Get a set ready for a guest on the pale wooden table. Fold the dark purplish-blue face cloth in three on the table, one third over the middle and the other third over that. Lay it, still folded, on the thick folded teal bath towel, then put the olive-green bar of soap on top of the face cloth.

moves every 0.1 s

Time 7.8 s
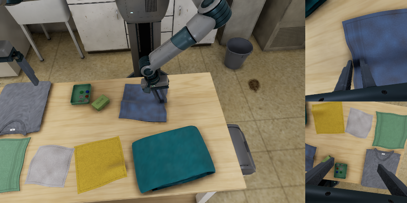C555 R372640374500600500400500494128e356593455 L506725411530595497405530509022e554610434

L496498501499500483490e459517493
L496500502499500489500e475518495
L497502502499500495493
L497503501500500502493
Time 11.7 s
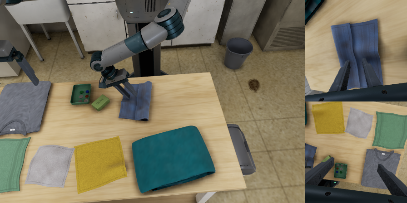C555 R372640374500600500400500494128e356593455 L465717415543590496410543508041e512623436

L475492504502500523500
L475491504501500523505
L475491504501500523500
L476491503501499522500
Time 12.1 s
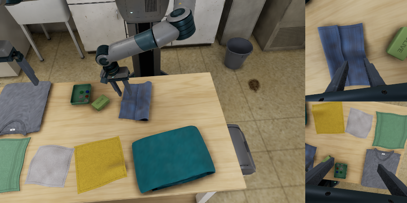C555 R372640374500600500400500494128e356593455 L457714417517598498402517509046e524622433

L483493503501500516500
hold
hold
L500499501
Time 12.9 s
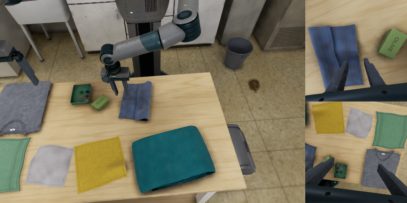C555 R372640374500600500400500494128e356593455 L453715417507600499401507509046e529623432

L503536503500499500500
L502532502
L501521501
L502513501
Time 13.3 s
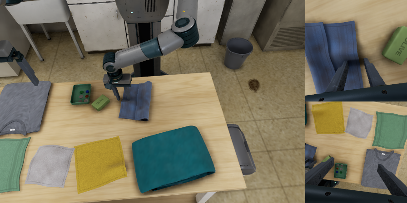C555 R372640374500600500400500494128e356593455 L454726417507600499401507508046e529631432

L503506501500500499500
L505502501500500499492
L506500501
L507499501500500502492
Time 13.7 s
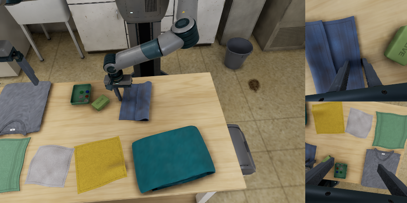C555 R372640374500600500400500494128e356593455 L455727417508600499401508508030e529632432

L506498501500500509500
L505497501500500516497
L504496501501500522500
L503496501501500524497
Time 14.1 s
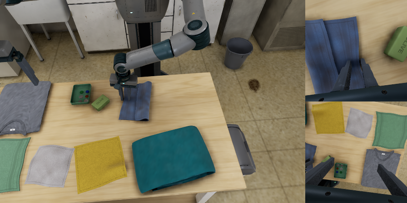C555 R372640374500600500400500494128e356593455 L456726417490600500401490508025e541633431

L503496501501500524500
L504496501501500523496
L505497501501500521500e548521510
L506499501501500518490e542521511
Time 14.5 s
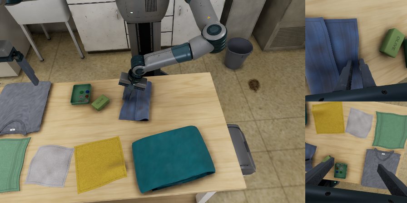C555 R372640374500600500400500494128e356593455 L457725417465594502407465508014e560640433

L506500501
L506502501501500505493
L505503501500500499493
L504505500500500495495
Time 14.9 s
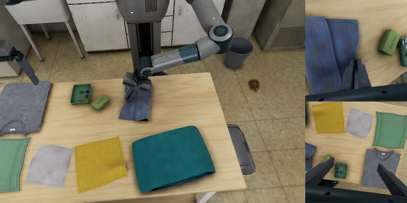C555 R372639374500600500400500494128e356593455 L458724417459591502409458508008e567643435

L505503500500500492495
L507500500500500493500
L512490500500500496500
L517479500501500501500
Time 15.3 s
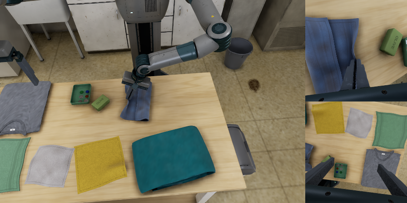C555 R372640374500600500400500494128e357593455 L460722417464593502407464508004e565639434

L522467499501500506500
L525461500501500511500
L530462500500500514500
L536470501501500514500
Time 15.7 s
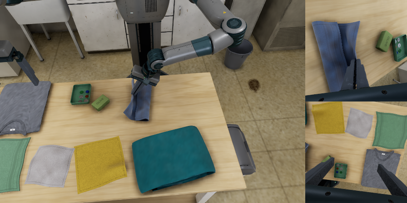C555 R372639374500600500400500494128e356593455 L469710416453588503412453507004e579637438

L542483500501500515490
L546495499501500514500
L547507498501500513500e552526536
L543514499501500511500e542525533
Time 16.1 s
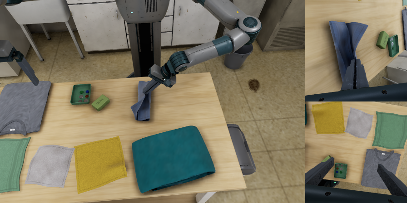C555 R372640374500600500400500494128e356593455 L484709415440580504421439506003e599643448

L532519500500500507500
L520523501
L508524501
L501523501
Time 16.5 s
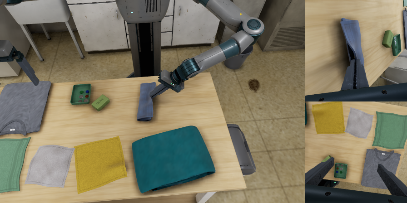C555 R372639374500600500400500494128e356593455 L491717415436577505424436506003e606649455

L498515501
L498507501
hold
hold
hold
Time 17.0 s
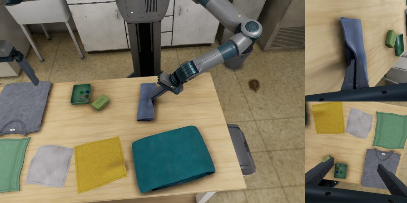C555 R372640374500600500400500494128e356593455 L490720415436577505423436506003e605652455

hold
hold
L500499501
L499499501
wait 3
L501499501500500501500
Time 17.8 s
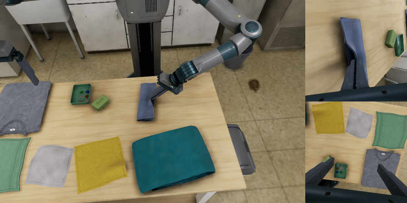C555 R372640374500600500400500494128e356593455 L490720415436577505423436506003e605652454

L501499501500500501515
L502498501
L504495501500500499520
L509489501500500495500
